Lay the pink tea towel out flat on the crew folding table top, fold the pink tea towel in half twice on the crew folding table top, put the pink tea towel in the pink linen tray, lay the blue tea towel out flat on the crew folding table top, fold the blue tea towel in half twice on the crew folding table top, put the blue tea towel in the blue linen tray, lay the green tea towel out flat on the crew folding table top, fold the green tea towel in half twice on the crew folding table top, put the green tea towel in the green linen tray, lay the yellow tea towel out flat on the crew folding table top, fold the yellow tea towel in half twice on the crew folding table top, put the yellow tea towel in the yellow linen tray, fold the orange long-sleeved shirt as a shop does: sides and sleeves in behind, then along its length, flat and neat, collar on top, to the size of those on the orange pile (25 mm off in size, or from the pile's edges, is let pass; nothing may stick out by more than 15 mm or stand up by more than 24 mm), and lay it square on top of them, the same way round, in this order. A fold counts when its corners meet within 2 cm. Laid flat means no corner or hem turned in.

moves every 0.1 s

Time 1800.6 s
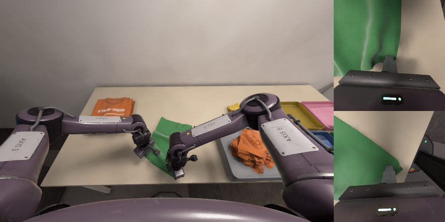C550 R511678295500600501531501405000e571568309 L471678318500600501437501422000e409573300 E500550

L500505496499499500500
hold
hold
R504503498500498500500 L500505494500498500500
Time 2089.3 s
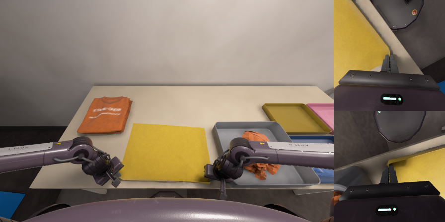C550 R555667283496600500402496522002e623563272 L439667286508600500430506428002e374559264 E500550

R503506494 L498506497500501502500
R503506494 L497506497500501502500
R503505495 L497505497500501502500
hold
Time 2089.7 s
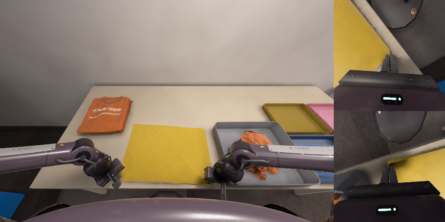C550 R555669281495600500403495522002e623563271 L439669285507600500429505429002e375560265 E500550

L498502499500500502500
R503503498
hold
L497502499
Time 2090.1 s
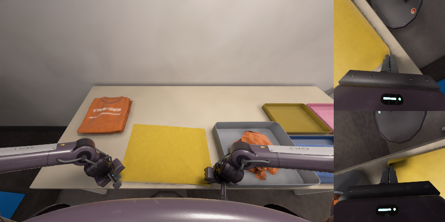C550 R555669281495600500403495522002e623563270 L439669285506600500429504429002e375560265 E500550

hold
R503503498
R503504498500499499514 L497503499500500501522
R504505496 L497504498
R505506495 L496504497
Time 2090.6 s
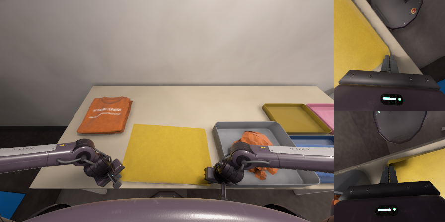C550 R555669281495600501402495521002e623563270 L439669285506600500429504429002e375560265 E500550

R506506492 L494504495
R505504490 L494503495
R504501490500500499500 L495501495
R505501489 L495501494
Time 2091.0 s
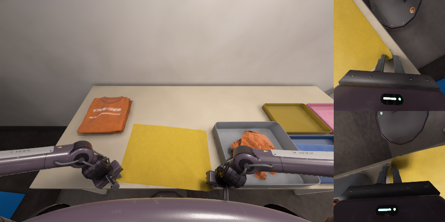C550 R557670277496600500402496521016e624563268 L437670283505600500429504429024e374560263 E500550

R505499489 L495499494
R504496490 L496496494
R503489493e507496484 L497488495
R503481495e507493483 L497480496
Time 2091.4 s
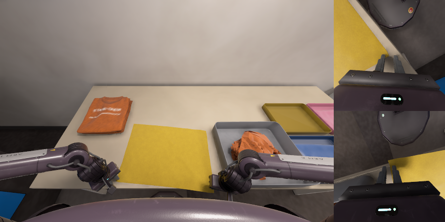C550 R559668273497600500402497521016e627562262 L435668281505600500429503429024e372558258 E500550

R503475496e506489487 L498474497
R502474497 L498474497
R501480498 L498480498
R501489498 L499488499
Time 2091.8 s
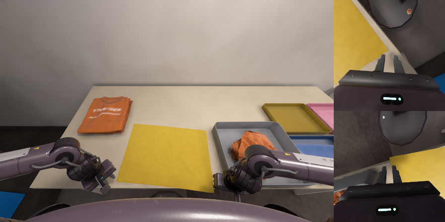C550 R560657273497600500402497521016e629558257 L434657280505600500429504429024e370555251 E500550

R501496499 L500496499
hold
hold
L500501499
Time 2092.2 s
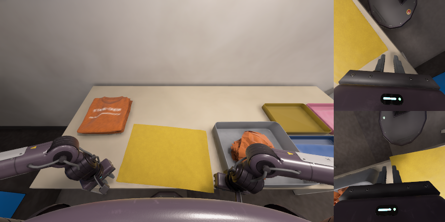C550 R560655272497600500402497521016e629558256 L434655280505600500429504429024e370555251 E500550

R499501499 L500500499
R498499502500498500500 L500499502500501500500
R497497508500495500500 L500497505500503500500
R494493516500491499500 L500493511501505500500
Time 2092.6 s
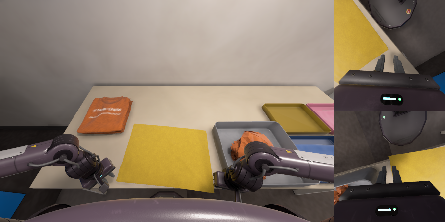C550 R559654274497600500402497518016e628558259 L434654281505600500428503431024e370554252 E500550

R490489523500488498500 L500489516501507500500
R488487527501485498500 L500488519500509500500
R487488529501484498500 L500488520500510500500
R487492529500483499500 L500491522501511500500
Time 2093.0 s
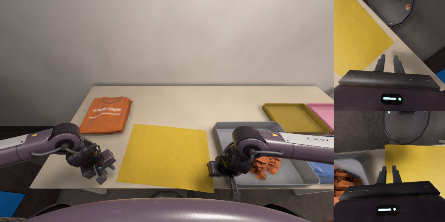C550 R554649285499600500400499496016e623558272 L434649289505600500420504441024e371553255 E500550

R488497529500483499500e485494528 L501495524501512501500
R489501529500483500500e483494525 L501498526500512501500
R489503529500483500500e484492523 L502499527500512501500e509495525
R489503528500483500500e484489522 L501500527501513501500e509493525
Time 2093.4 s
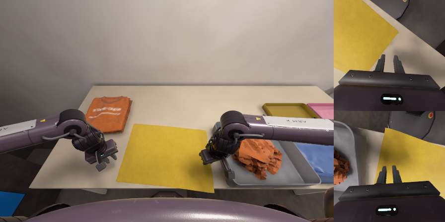C550 R549648299500600500404500471016e616556283 L434647301504600499410503456024e374552264 E500550

R489503528501483500500e484491520 L501501527501513502500
R489504528501483500500e483496518 L501501526501513502500
R489504528500483500500 L501499527501513501500
R490505529500483500500 L501500527500513501500
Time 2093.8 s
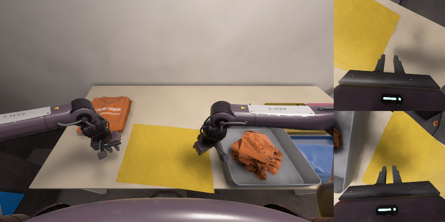C550 R544649311500600500415500447016e609553292 L434646313502600500403501475024e378550273 E500550

R490505529501483500503 L501501527501513501504
R491506529500483500500 L501501528501513501500
R492508528500483500495 L501501529500514501500
R492510528501483500500 L502501530500516500500
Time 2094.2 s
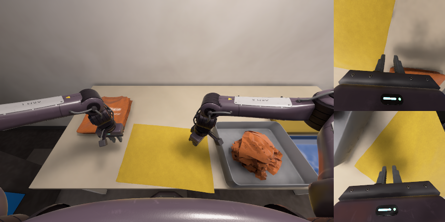C550 R540651324501600500432500427016e601554298 L435646326500600499400500496024e384549281 E500550

R493513527501483500493e481498513 L502501530501517500506
R493514526500483500500 L503501530501517500500
R492513526500483501493 L503501531500517500500
R492514525501483501500 L503500531500517500500
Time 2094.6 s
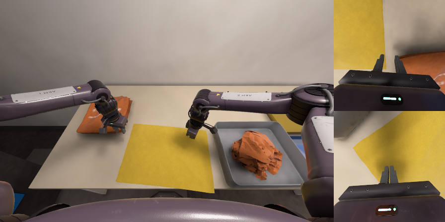C550 R536657336500600500453500411003e593554303 L436646339500600499402500522030e391548289 E500550

R493514525501483500495 L503500530501517500505
R494512524501484500500 L503501529501516500500
R494510522501485500500 L502501526501514500500
R495508515500489500500 L502500518500511500500
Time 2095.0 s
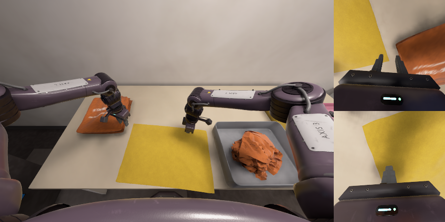C550 R533662347500600500477500403000e584556307 L437646352500600500411500545035e398548296 E500550

R498505508500494500500 L501500510500507500500
R500503503 L500500504e507496505
R500501500
hold
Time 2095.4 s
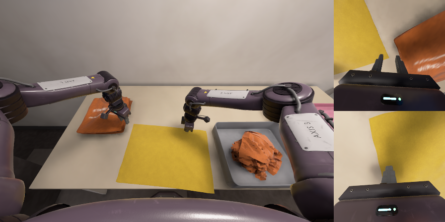C550 R532664350500600500482500402000e581558308 L437647356500600500414501550035e401548298 E500550

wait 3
R501500499
L501500499
R501500499
hold
hold
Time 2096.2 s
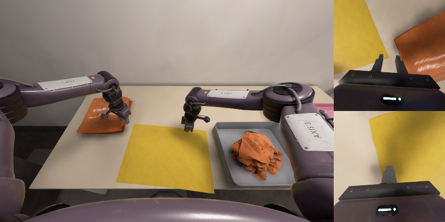C550 R532664350500600500482500402000e581557308 L437647356500600500413501550035e401548298 E500550

R501503499 L501501498
R501506499
R501511500
R501514500 L500500499
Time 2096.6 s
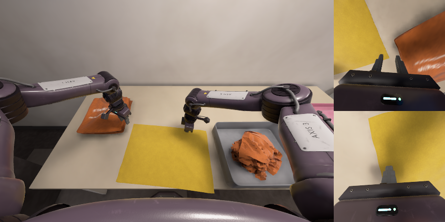C550 R533666350500600500482500402000e580559308 L437647355500600500413500550035e401548298 E500550

R500515499
R500513500
R500510500
R500507499
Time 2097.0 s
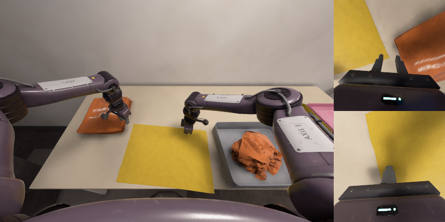C550 R532672350500600500482500402000e578562308 L437647355500600500413501550035e401548298 E500550

R500505498
R500506498
hold
hold
R500506499
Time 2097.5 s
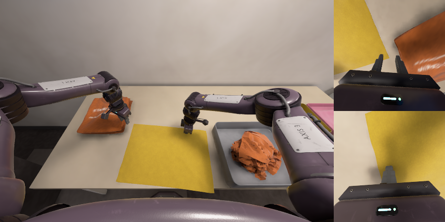C550 R532672351500600500482501402000e578562308 L437647356500600500413500550035e401548299 E500550

R500506500
R499506503
R499506505
R499506507
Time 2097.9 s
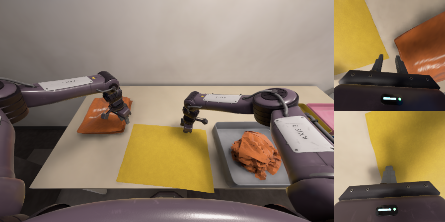C550 R532672353500600500482500402000e577563309 L437647356500600500413500550035e401548299 E500550

R499506508
R499506508
R499506508
R500506508
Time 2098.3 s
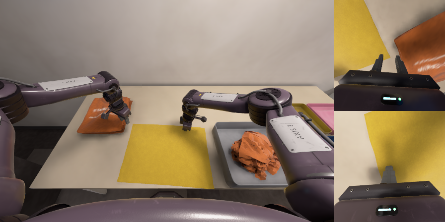C550 R531672356500600500482500402000e574563310 L437647356500600500413501550035e401548299 E500550

R500506507
R500506507
R500506507
R500506507
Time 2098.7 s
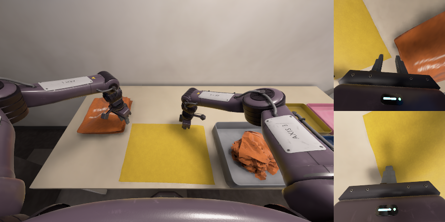C550 R530672360500600500482500402000e570564310 L437647356500600500413500550035e401548299 E500550

R500506506
R501506505
R501506503
hold
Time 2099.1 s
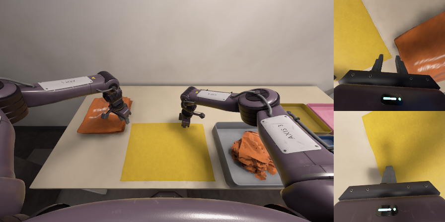C550 R530672362500600500482500402000e568565310 L437647356500600500413501550035e401548299 E500550

hold
hold
R502503499
R502499499
R502493499
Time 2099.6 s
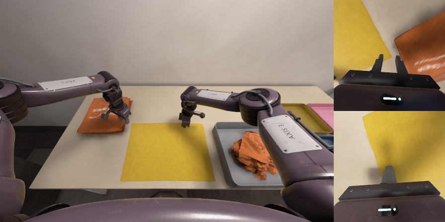C550 R530671362500600500482500402000e568564310 L437647355500600500413501550035e401548298 E500550

R500486498500499500500e503486501
R497482494500496500500 L502500498
R495483490500493500500 L504500499500501500500
R493488486500489500500 L506501501
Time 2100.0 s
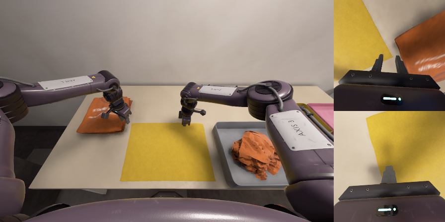C550 R529664360500600500487500401000e571558310 L438646356500600500414501551035e402548298 E500550

R490492483500485500500 L507502502500501500500
R488493481500483500500 L508502503501502500500
R487493481500482500500 L507501503501502500500
R487494480500482500500 L507501502500502501500
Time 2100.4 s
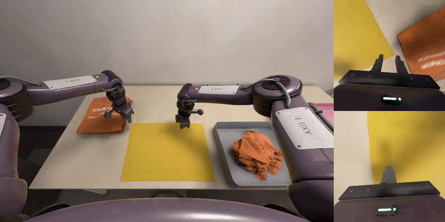C550 R524660353500600500512500401000e573554310 L441647357501600500415500553035e404548300 E500550

R487494480500482500500 L508501502500502501500
R488493480500483500500 L508501503500502500500
R488493479500483500500 L507501503
R488493480500482500500e496488501 L507501502500502500500
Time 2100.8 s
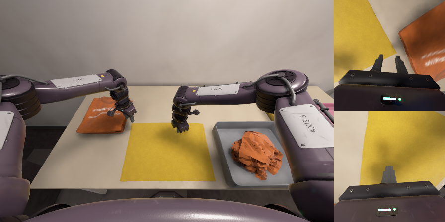C550 R517657343500600501541501409000e573550310 L444647359500600500416500555035e407548302 E500550

R487493480500482500500e493488501 L507501501
R487494481500482500500e493490501 L508501501500502500500
R488495481500482500500e494492501 L508502502
R486497481500483500500e491493501 L508502502500502500500
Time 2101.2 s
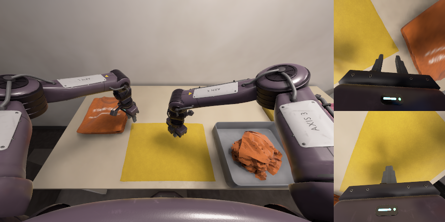C550 R511654335500600501565501424000e571547311 L447648360500600499418500557035e410549303 E500550

R484499480500483500500 L509502502501502500500
R483502479499482500500 L508503502501502500500
R481501481500482500500 L509502502500502500500
R482501480500482500500 L509504501500502500500
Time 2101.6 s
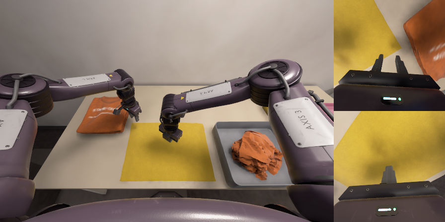C550 R504654327500600501583500444000e565544311 L451648362500600500420500560035e413549305 E500550

R482501479500483500500 L509504501500502500500
R482501479500483500500 L509504501500502500500
R482502480500482500500 L510504501500502500500
R482502481500482500500 L510504502500502500500
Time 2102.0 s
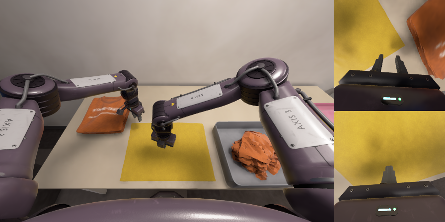C550 R495654318500600500595500468000e558544312 L455650363500600500422501562035e417550306 E500550

R483502481500482500500 L510503502500502500500
R483501481500482500500e481494499 L509503502501502500500
R483502480500483500500e480494498 L510504501501502500500
R483502480500483501500 L509504501500502500500
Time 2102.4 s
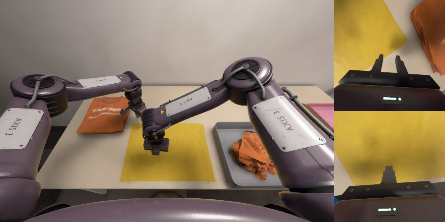C550 R488655310500600500600500495000e549543311 L459652364500600500424500565035e421551308 E500550

R483502479500482500514 L509504501500502500500
R484501480500482500506 L510503502500502500500
R485503480500483500510 L510505500500502500500
R488504480500483500500 L509505500500502500500
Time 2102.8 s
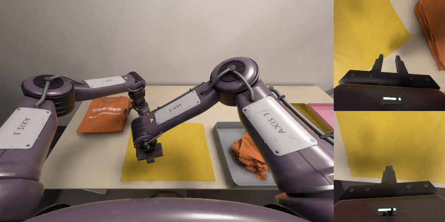C550 R481655301500600500598500522000e540543310 L463653365500600500426501567035e425553309 E500550

R490505479500482500518 L508506501500502500500
R490505479500482501500e488503497 L509507501
R490506479500482501526e493509499 L508507500501502500500
R490506480500482500500e493514499 L508507500
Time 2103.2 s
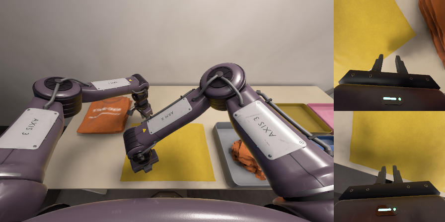C550 R476658292500600500588500548026e535545309 L466657366501600500428500569035e428555310 E500550

R490506481500483500515e492514498 L508507501500501501500
R490506481500484500500e492514498 L508506501500501501500
R491505483500485500500e493513497 L508506500500502500500
R494503487500489500500e498511499 L506504499
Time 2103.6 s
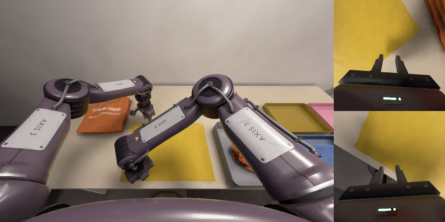C550 R472659285500600500574500567034e530552307 L469658366500600500429500571035e433557311 E500550

R497502492500493500500e500507500 L504502499e507498501
R499502495e501503500
R500501498500499500504
hold
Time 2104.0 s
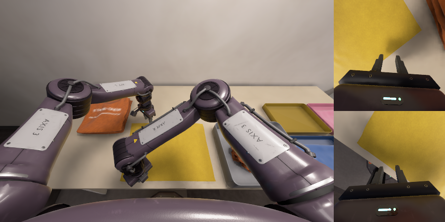C550 R471660284500600500571500571034e530555307 L470660366500600500429500571035e434557311 E500550

R501501499
hold
R501501499501500501503
R501501499501500501497
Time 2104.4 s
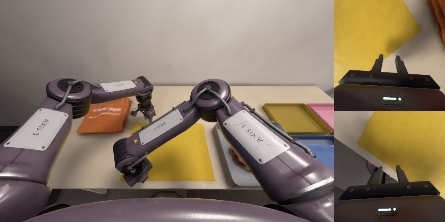C550 R471660283500600501571500571038e530555307 L470660366500600500429500571035e434557311 E500550

R501501499500500500500
hold
hold
B500503500
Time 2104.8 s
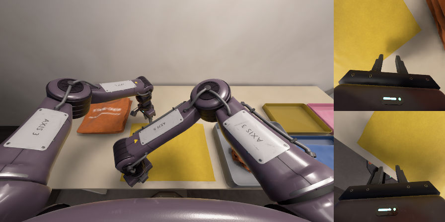C550 R471660283500600500571500571035e530555307 L470660366500600500429500571035e434557311 E500550

B500514500
B499528499
B498539498
B498545499
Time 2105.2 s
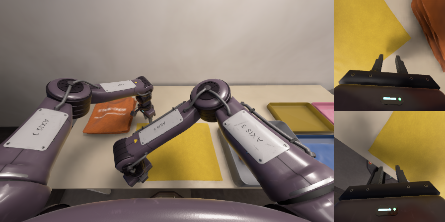C550 R470660284499600500571500571035e528555307 L469659366500600500429500571035e432557311 E500550

B499545499
B499539499
B499528499
B499514499
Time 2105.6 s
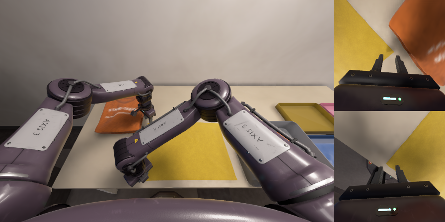C550 R472660284500600500571500571035e533555307 L471660367501600500429501571035e437557311 E500550

hold
hold
hold
L498500499
